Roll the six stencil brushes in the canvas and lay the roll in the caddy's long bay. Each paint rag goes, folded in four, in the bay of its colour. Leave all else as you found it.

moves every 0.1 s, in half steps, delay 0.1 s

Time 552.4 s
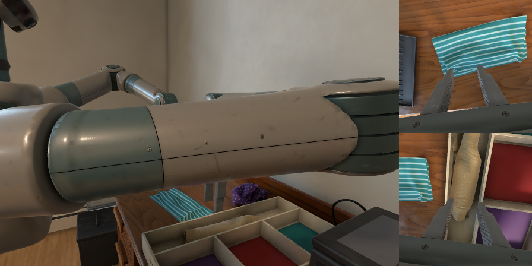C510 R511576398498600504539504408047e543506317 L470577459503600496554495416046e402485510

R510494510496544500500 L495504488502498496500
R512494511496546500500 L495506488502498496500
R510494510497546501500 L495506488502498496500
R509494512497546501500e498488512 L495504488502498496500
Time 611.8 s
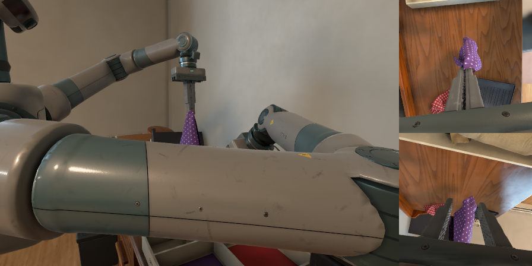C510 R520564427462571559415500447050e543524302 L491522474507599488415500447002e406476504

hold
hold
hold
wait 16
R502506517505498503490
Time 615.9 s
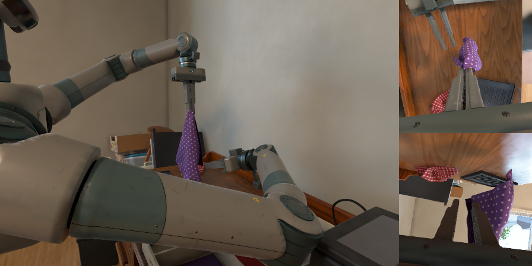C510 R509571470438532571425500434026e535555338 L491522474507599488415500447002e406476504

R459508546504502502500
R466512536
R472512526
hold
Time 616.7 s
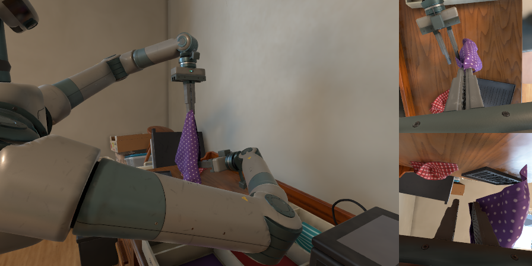C510 R501573480438530573424500435026e531558346 L491522474507599488415500447002e406476504

hold
hold
R502498496
hold
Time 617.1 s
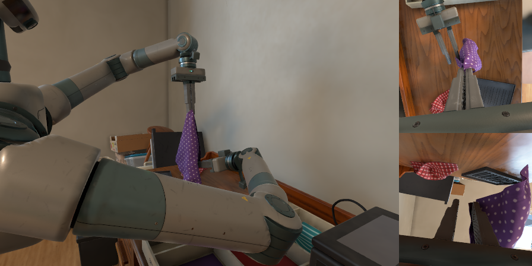C510 R501573480438530573424500435026e531558346 L491522474507599488415500447002e406476504

hold
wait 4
R499496497500500500474
hold
hold
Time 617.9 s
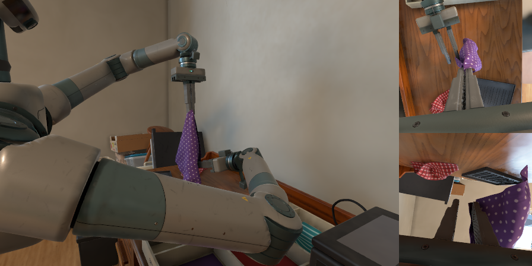C510 R501573480438530573424500435002e531558346 L491522474507599488415500447002e406476504

hold
hold
hold
hold
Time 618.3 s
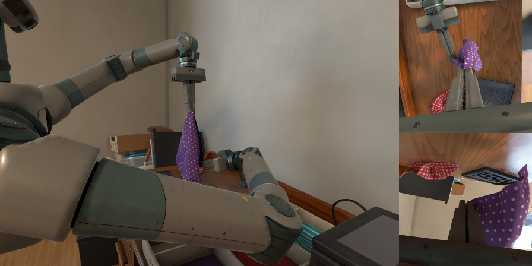C510 R501573480438530573424500435002e531558346 L491522474507599488415500447002e406476504

hold
hold
R498498495
R501496485496500498500 L494502499498500499500
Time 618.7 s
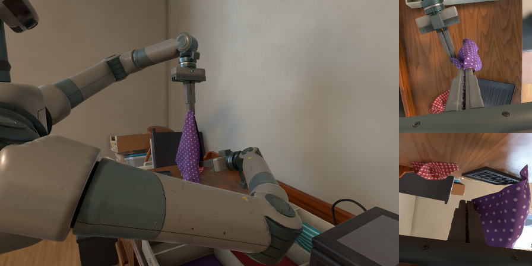C510 R501573480438530573424500435002e531558346 L491522474507599488415500447002e406476504

R506492472492502493500 L488504500496500498500
R511482456486504488500 L481508501495500497500e477510513
R511476442481504485500 L475512500493500496500
R511470431477504480500 L471514498491500495500
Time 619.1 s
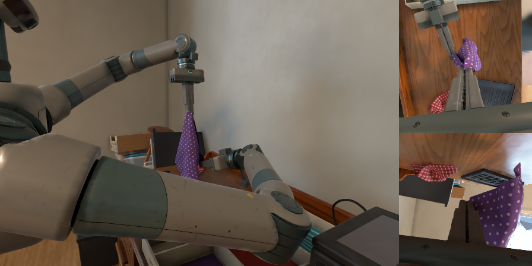C510 R503572474441537572423500437002e536550340 L489523474509599486415500447002e402477507

R508468422473504478500 L469516499491498495500
R505464421471504477500 L467516498491498495500
R499464422469504478500 L463516496493500496500
R495460426467504477500 L462514495493500496500
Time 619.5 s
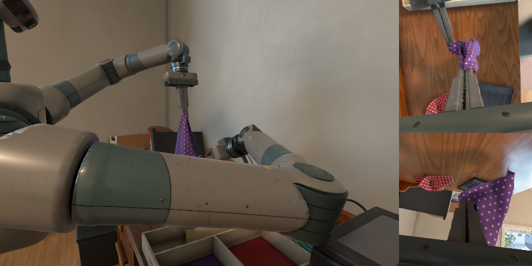C510 R504567463448553567421500439002e541536332 L484526474512598482416500446002e396480510

R494458428464504474500 L461512492493500496500
R487454429464504474500e498374495 L461512492493500496500
R482454429464504474500e490376506 L462512490493500496500
R478454431463504475500 L463512489493500496500
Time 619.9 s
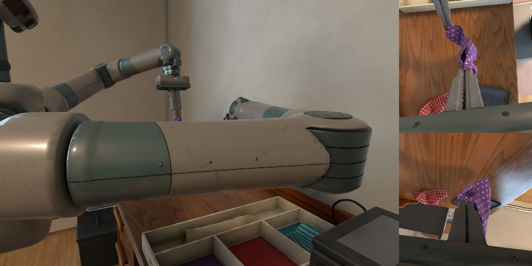C510 R503559449460573555419500441002e543514328 L477529474514596478416500446002e388485513

R477456435463504475500 L464510487493500496500
R474456440463502475500 L465510485493500496500e461514508
R470454447463502475500 L464510483495500497500
R466454449462502474500 L465510481495500497500
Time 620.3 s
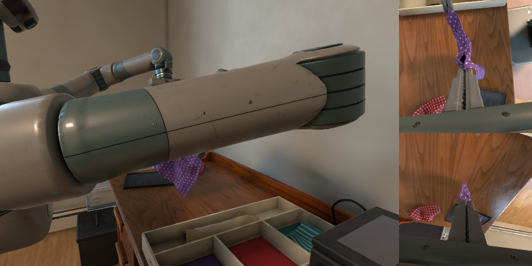C510 R498550436476591535417500444002e537489332 L470531471517595473416500446002e378488515

R465454451462502474500 L466510479
R464454453463502475500 L467512477496500498500
R464456453464504478500 L467510477496500498500
R464460457466504479500 L470508479495500497500
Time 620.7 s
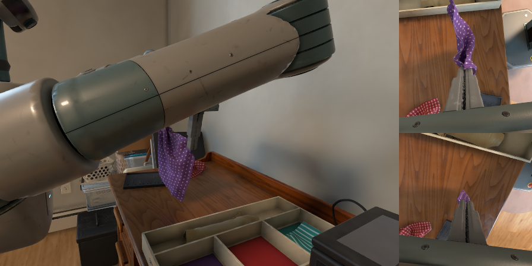C510 R492542428492599513416500445002e528473341 L463534468519594471416500446002e372491516

R467464464469502481500 L474506481
R471472473476500485500 L479506484496502500500
R479480480483500489500e465466531 L484504487
R489490487
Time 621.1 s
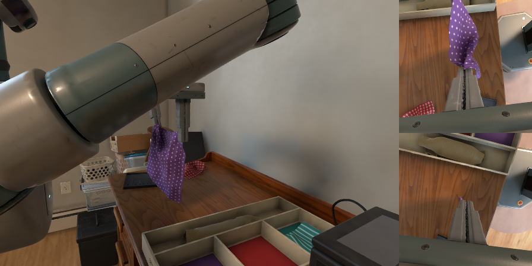C510 R486536422503600495416500446002e520464349 L459535465520593468415500447002e369493517

R495494493496502498500 L496500495500500500500
hold
L499498497
R499500497
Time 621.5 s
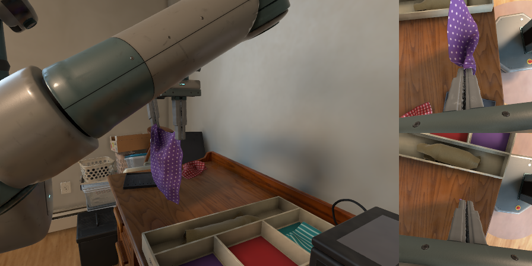C510 R485535421505600492415500447002e519462350 L458535465520593468415500447002e368493517

hold
hold
hold
hold
